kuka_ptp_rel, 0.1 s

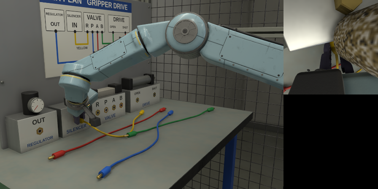R joints -11 65 15 54 -73 62 24, 803 134 56, 46 -36 -81, 0 -91 41, 15. Torso joints 535. Base. Camera 140 681 324, 58 -79 -21, -81 -59 0

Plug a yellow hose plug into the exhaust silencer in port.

PTP_REL {A1 0.00, A2 0.00, A3 -0.01, A4 0.03, A5 -0.02, A6 -0.06, A7 0.06}
GRIP(27.9)
